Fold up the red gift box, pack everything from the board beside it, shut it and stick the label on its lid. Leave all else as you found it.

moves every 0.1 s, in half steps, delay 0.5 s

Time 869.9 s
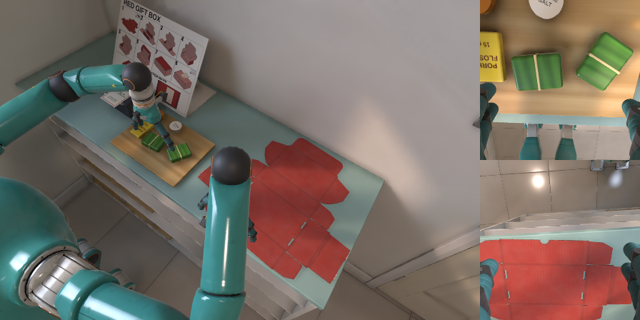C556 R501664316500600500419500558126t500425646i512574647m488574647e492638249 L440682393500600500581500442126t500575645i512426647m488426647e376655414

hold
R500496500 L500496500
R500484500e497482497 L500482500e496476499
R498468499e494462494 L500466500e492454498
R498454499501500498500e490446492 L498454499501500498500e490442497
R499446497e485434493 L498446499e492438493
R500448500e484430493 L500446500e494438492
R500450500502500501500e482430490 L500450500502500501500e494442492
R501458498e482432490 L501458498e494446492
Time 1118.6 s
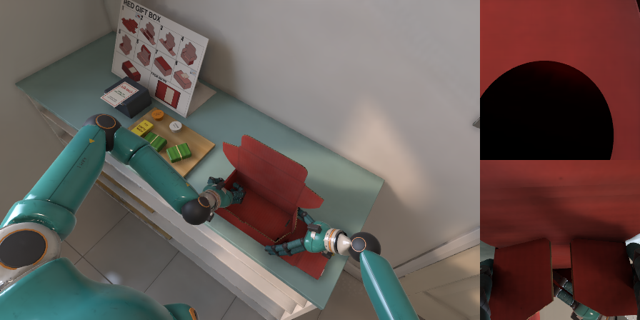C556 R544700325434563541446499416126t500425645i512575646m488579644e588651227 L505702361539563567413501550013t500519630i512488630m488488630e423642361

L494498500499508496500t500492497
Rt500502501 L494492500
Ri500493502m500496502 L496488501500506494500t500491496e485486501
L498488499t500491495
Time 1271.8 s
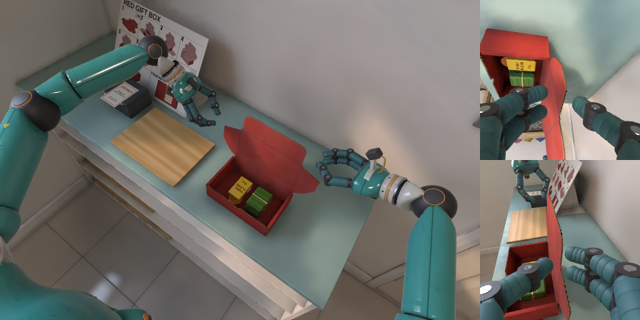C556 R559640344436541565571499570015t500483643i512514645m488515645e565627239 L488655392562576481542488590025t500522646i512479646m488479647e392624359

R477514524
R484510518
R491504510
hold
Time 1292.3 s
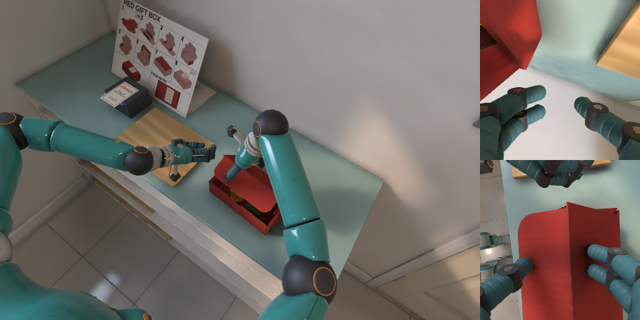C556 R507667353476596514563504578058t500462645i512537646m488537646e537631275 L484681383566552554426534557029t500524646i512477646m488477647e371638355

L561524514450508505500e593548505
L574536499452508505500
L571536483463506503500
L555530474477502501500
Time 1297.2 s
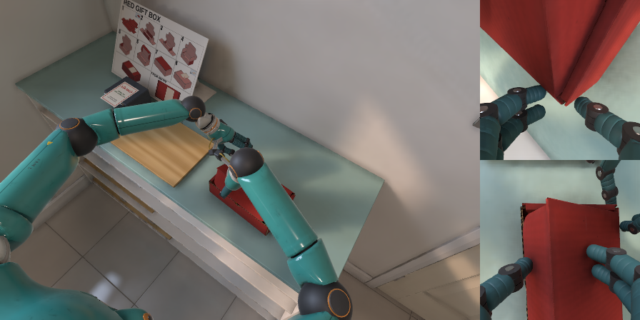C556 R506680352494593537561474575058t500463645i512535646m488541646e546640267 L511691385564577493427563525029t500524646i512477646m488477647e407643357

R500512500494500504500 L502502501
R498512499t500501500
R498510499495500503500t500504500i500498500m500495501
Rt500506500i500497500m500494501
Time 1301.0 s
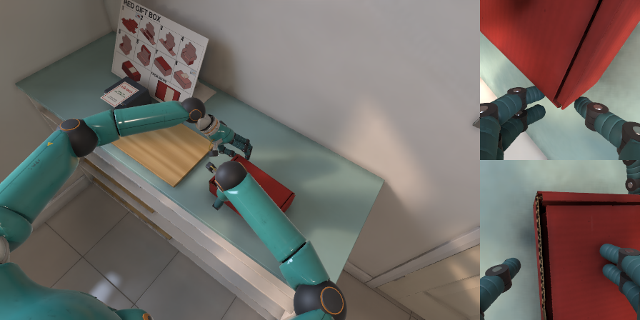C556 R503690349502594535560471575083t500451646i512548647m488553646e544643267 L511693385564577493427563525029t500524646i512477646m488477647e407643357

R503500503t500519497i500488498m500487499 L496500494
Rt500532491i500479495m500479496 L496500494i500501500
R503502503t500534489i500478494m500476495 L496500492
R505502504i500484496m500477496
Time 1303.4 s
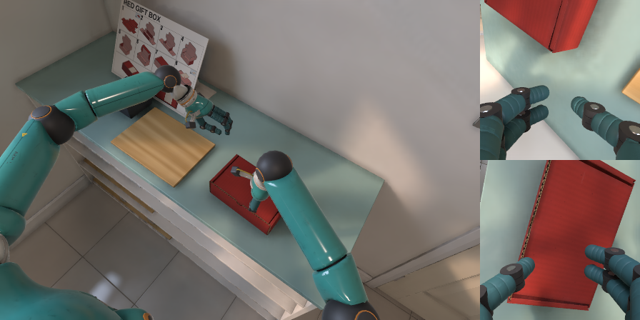C556 R521676342497596529527473593052t500465645i512534646m488533646e555634258 L495676397564576493427564524022t500520646i512481646m488480646e393634359

R593496467493446489500e511480478 L397498494471490474500
R590496464491446489500 L399500494471488474500e427532459
R590494464492446487500 L399502494478484476500e425534452
R590498464491446489500 L398512496488480479500e419516444
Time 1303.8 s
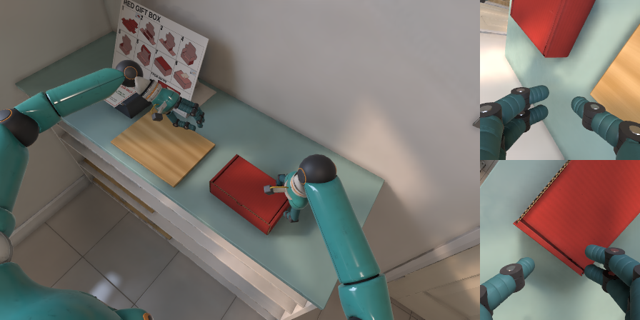C556 R543674334494598520481479596052t500465645i512534646m488534646e560632250 L471671397576563484437577505023t500521646i512480647m488480646e372636355

R569496474494458492500 L403510500497476482500e421490440
R533500488497480495500 L411514502504474487500e431494442
L417514504510472489500e435512435
L410518506510468489500e438544425
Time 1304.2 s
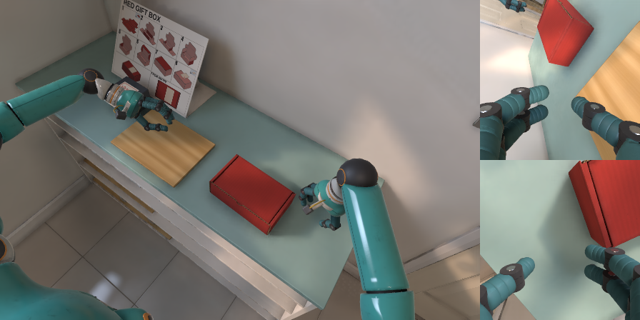C556 R562673326496599512443488581052t500465645i512534646m488534646e562628246 L449669395588543479453587482023t500521646i512480647m488480646e353640347

L407518507510468489500e446564419
L437510507509478492500
L478504503
L499500502
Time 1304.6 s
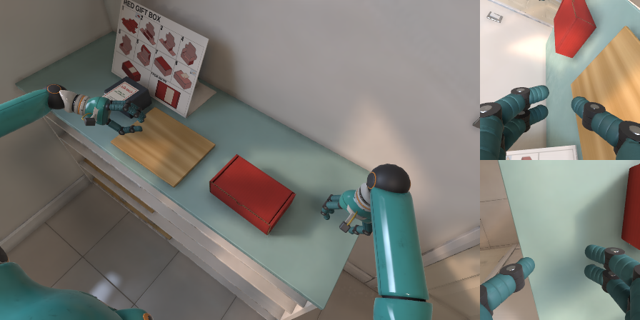C556 R576673321498600507422494562052t500465645i512534646m488534646e563626244 L430671395595531491468591473023t500521646i512480647m488480646e336641334

hold
hold
hold
L501500498
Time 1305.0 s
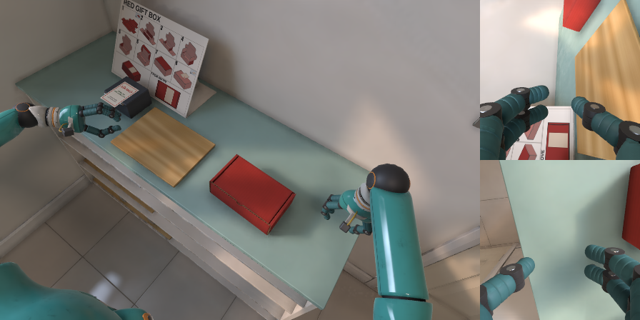C556 R576673321499600507422495562052t500465645i512534646m488534646e563626244 L410674397596523517482595475023t500521646i512480647m488480646e326650320

R497500501 L501500498
hold
hold
hold
B500502500
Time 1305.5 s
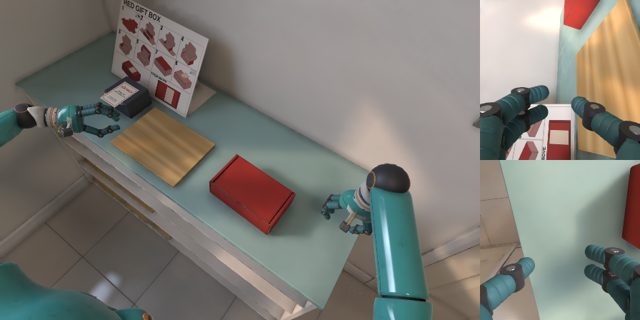C556 R576673321499600507422495562052t500465645i512534646m488534646e563626244 L410674397596522517482595475023t500521646i512480647m488480646e326650319

B501507500
B501514499
B501521498
B501526498
B501530498
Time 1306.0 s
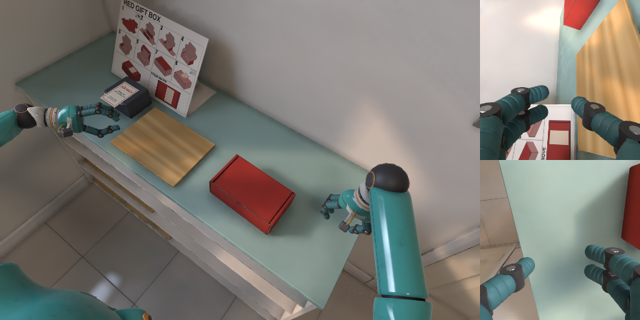C556 R576673321499600507422495562052t500465645i512534646m488534646e563626244 L410674397596522517482595475023t500521646i512480647m488480646e325650319

B501533498
B501533498
B501532498
B501529498
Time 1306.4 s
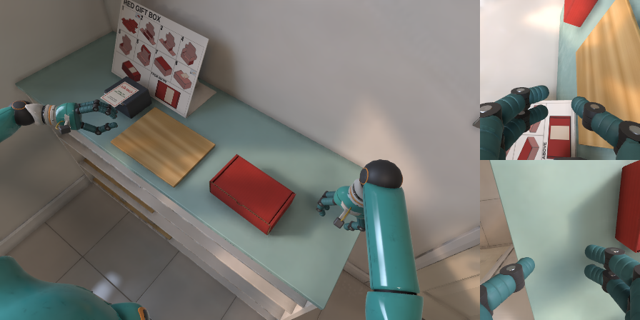C556 R572673324499600507422495562052t500465645i512534646m488534646e559626247 L407674401596523517482595475023t500521646i512480647m488480646e321650323

B501524499
B501518499
B501512499
hold
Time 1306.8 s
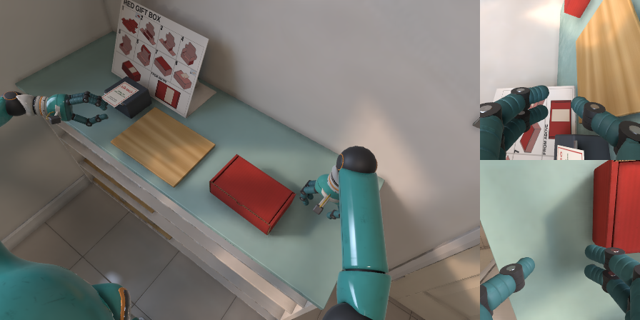C556 R562673332499600507422495563052t500465645i512534646m488534646e548626255 L397674410596522516482595475023t500521646i512480647m488480646e311650332

hold
hold
hold
hold
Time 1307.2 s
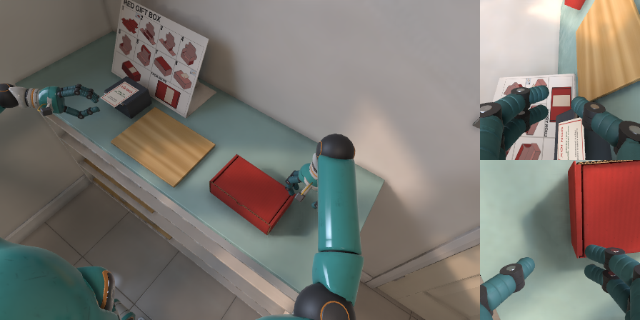C556 R553673338500600507423495563052t500465645i512534646m488534646e540626261 L389674417596522515482595475023t500521646i512480647m488480646e303650339

hold
hold
hold
L493524516e515532507
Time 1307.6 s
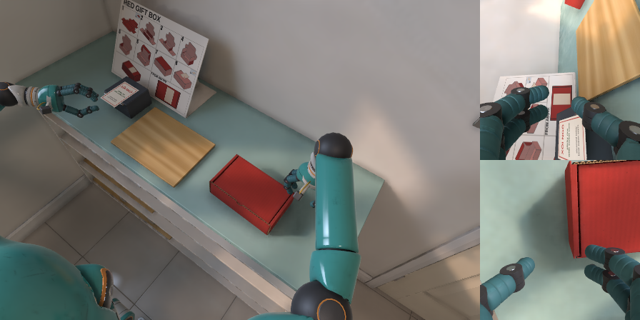C556 R553673339499600507423495563052t500465645i512534646m488534646e539626262 L388674417596522515482595475023t500521646i512480647m488480646e302650340

L484550535e533562515
L482562542e546572521
L488558544e553566524
L509544549e563554533
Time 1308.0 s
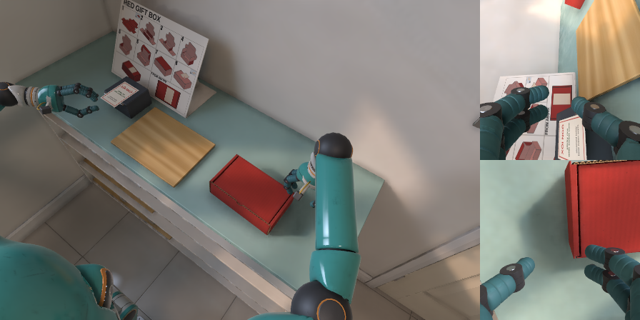C556 R553673339499600507423495563052t500465645i512534646m488534646e539626262 L388674417596522515482595475023t500521646i512480647m488480646e302650340

L531524552e563532544
L534508545
L521502532
L510498516
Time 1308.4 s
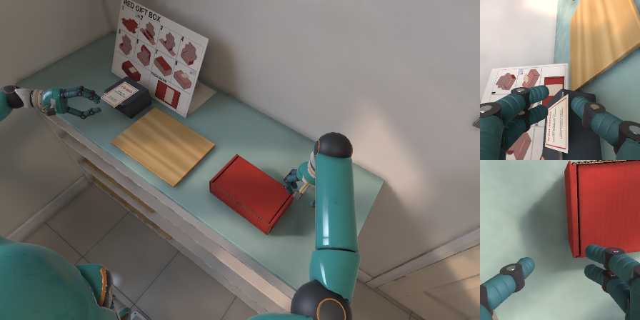C556 R553673339500600507423495563052t500465645i512534646m488534646e539626262 L385684424596522515482595475023t500521646i512480647m488480646e308661343

hold
hold
hold
Lt500495500i500504500m500504500
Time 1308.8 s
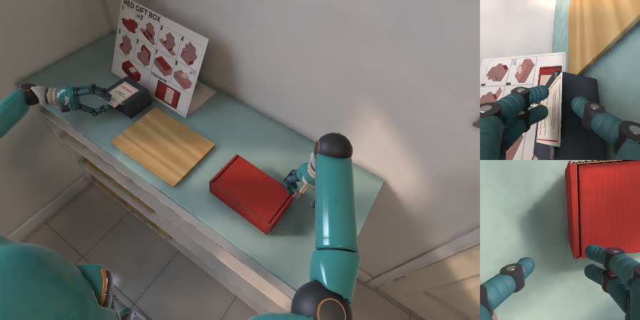C556 R553673339499600507423495563052t500465645i512534646m488534646e539626262 L391689434596522515482595475023t500521646i512480647m488480646e321669351

Li500505500
Lt500495500i500505500m500505500
Lt500495500i500505500m500505500
Lt500495500i500505500m500505500
Lt500495500i500505500m500505500
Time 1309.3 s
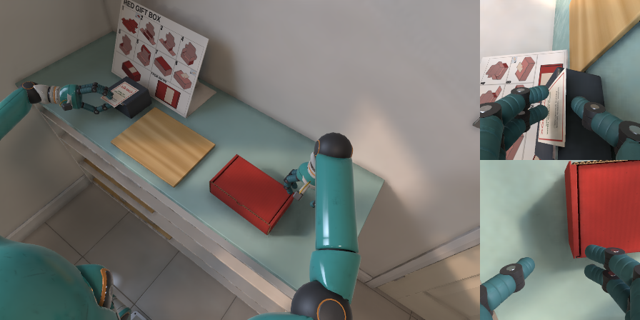C556 R553673339499600507423495563052t500465645i512534646m488534646e539626262 L391688435596522515482595475023t500521646i512480647m488480646e323668353

Lt500495500i500505500m500505500
Lt500495500i500505500m500505500
Lt500495500i500505500m500505500
Lt500498499i500501499m500502499
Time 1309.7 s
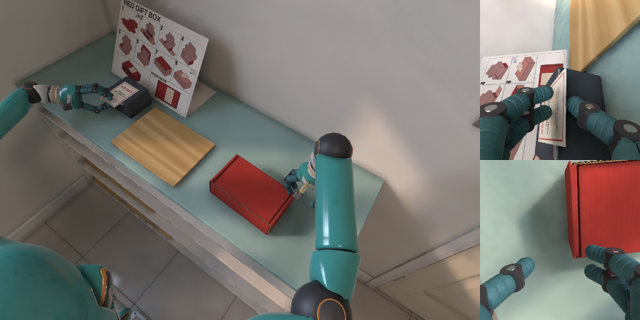C556 R553673339499600507423495563052t500465645i512534646m488534646e539626262 L391688435596522515482595475012t500515646i512486647m488485646e323668353

Lt500496498i500502499m500504498
Lt500493496i500504497m500507496
Li500505498
L498496499t500493497i500505498m500508497
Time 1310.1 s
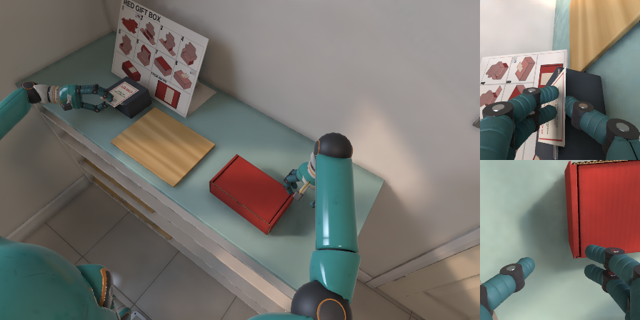C556 R553673339499600507423495563052t500465645i512534646m488534646e539626262 L391688435596522515482595475001t500509646i512491647m488490647e323668353

L497490497t500493497i500505498
L497482497
L496474494i500506498
L496464494
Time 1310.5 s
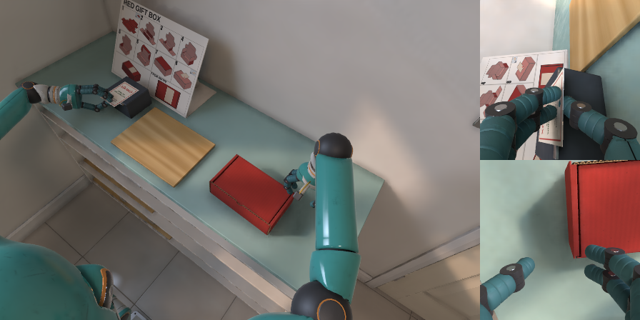C556 R553673339499600507423495563052t500465645i512534646m488534646e539626262 L391688435596522515482595475000t500507645i512493646m488490647e323668353

L496454494m500505498
L494440492
L492432491e474464496
L496456492
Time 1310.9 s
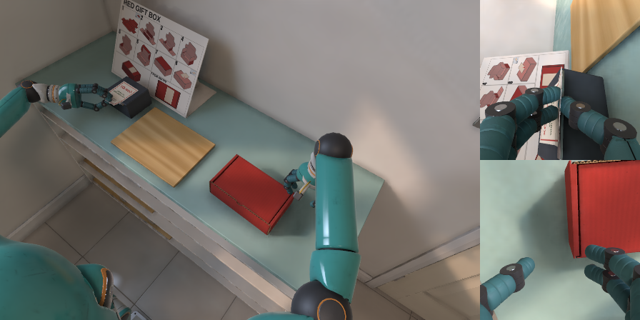C556 R553673339499600507423495563052t500465645i512534646m488534646e539626262 L391686435596522515482595475000t500507645i512494646m488492646e322667353

L499484497
hold
hold
R500498500t500504500i500496500m500496500 L535480476
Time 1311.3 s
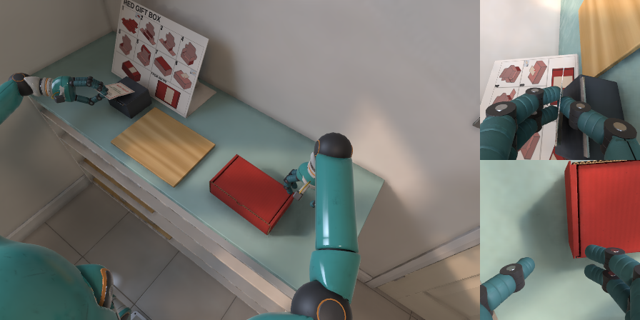C556 R553673339499600507423495563052t500465645i512534646m488534646e539626262 L390676434596523516482595475000t500507645i512494646m488492646e318663352

Rt500512500i500488500m500488500 L569462449
Rt500512500 L586470438e478488484
Rt500512500i500488500m500488500 L590488437498500499500e488492492
Rt500503499i500498499m500497499 L593496436e496494499
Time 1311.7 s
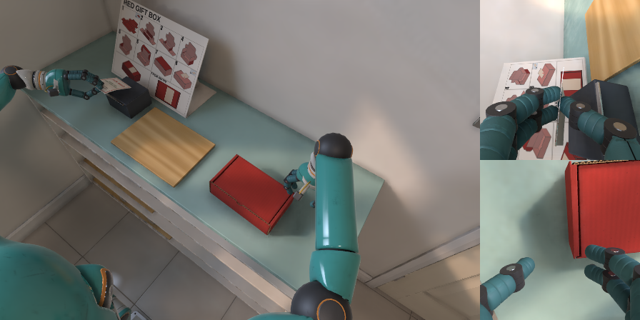C556 R553673339499600507423495563052t500465645i512534646m488534646e539626262 L389671433596523515482595475000t500507645i512494646m488492646e316660351

Rt500513495i500490497m500490497 L593498436e501490504
R500500500t500502500i500499500m500499500 L590502437500502500500e504486512
Rt500511497i500492498m500492498 L588502438e510480520
Rt500497503i500501502m500501502 L589504439e518472529
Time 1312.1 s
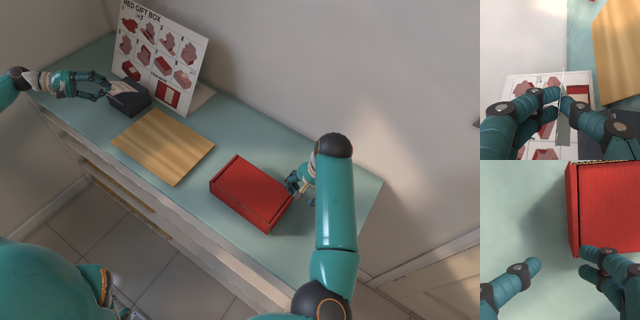C556 R553673339499600507423495563039t500471645i512527646m488527647e539626262 L399666426596523516482595475000t500507645i512494646m488492646e312658349

Rt500504499i500496499m500496499 L589502439e527458538
Rt500513494i500489496m500489496 L578502448e529454539
Rt500497501i500501501m500501501 L564500458e530454537
L559500462497502501500e536446539
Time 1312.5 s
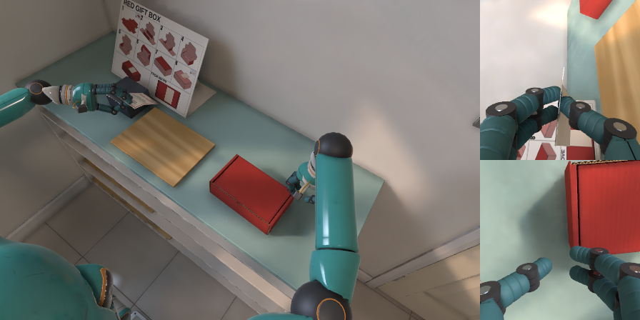C556 R553673339499600507423495563016t500484643i512517645m488517645e539626262 L422665410596523515482595474000t500507645i512494646m488492646e312656349

L549500467i500507497e536436537
L535498476e532438530
L528502480e530440524
Rm500501500 L525500483e533444521
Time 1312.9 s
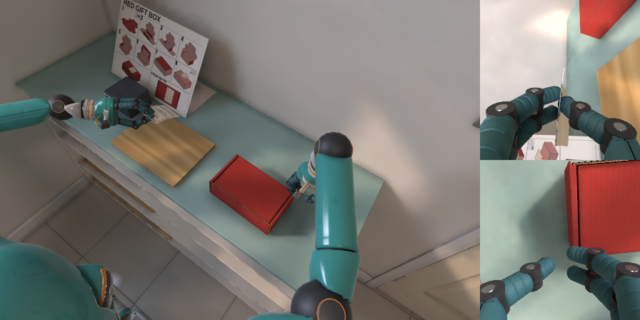C556 R553672339499600507423495563007t500489642i512513644m488512644e539626262 L440666397596522515482595474000t500507645i512494646m488492646e317648357

L525502483e532456519
L525500483e530468516
L525506483
L543500472
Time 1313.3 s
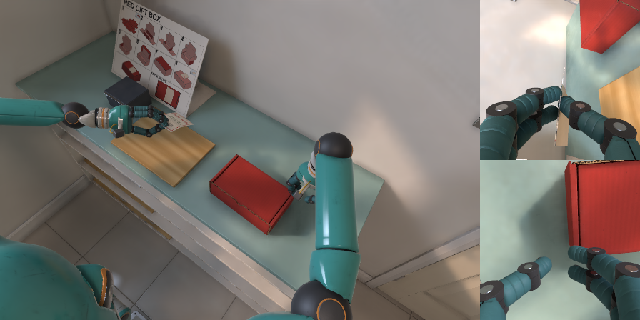C556 R553673339499600507423495563017t500482645i512517646m488516647e539626262 L451666390596523514481595474000t500507645i512494646m488492646e324635364

L565504456
L581502446
L589502441499500502500
L591502439
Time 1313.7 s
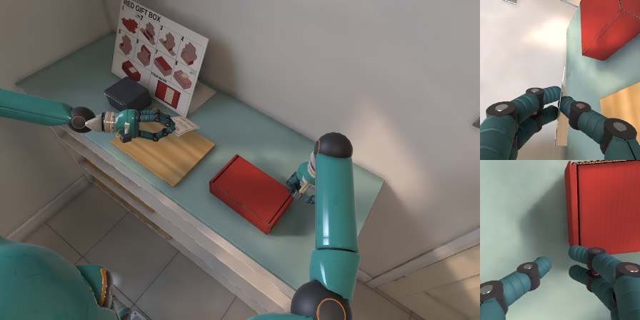C556 R553673339499600507423495563018t500482645i512517646m488517647e539626262 L457666387596523514481595474000t500507645i512494646m488492646e331626369

L591502439499502502500e616484517
L592500437e624474507
L595498436e627476497
L595502434e621488489
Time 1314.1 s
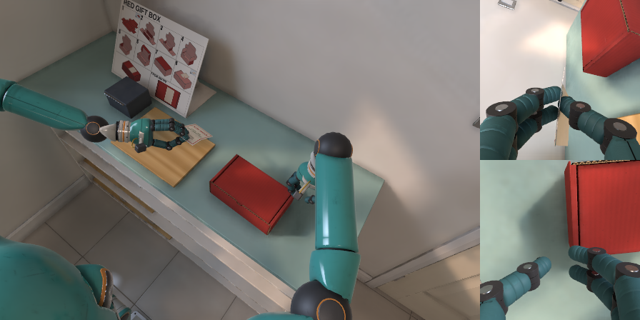C556 R553673339500600507423495563018t500482645i512517646m488517647e539626262 L469666378596523513481595474000t500507645i512494646m488492646e345622374

L593504436e626476476
L586502442497500501500e630448456
L576508449e622438443
L557508460497500501500e600444440
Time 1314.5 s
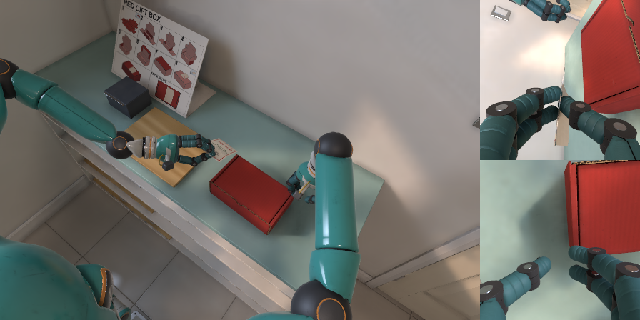C556 R553672339500600507423495563018t500482645i512517646m488517647e539626262 L487666366596524512480594473000t500507645i512494646m488492646e370618378

L533520475496500505500e567468455
L518518489496500505500e535488476
L505512497e516496489
hold
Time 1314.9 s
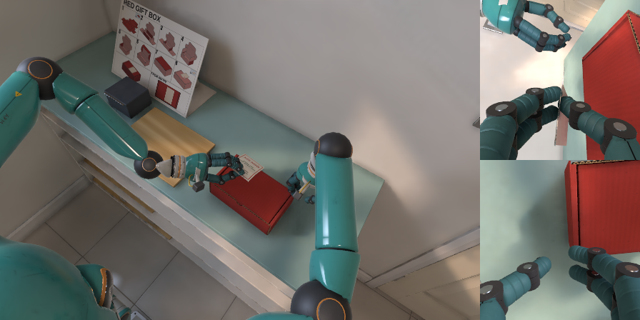C556 R553673339499600507423495563018t500482645i512517646m488517647e539626262 L510667351596524512479594473000t500507645i512494646m488492646e398612373

hold
L500500500
hold
hold
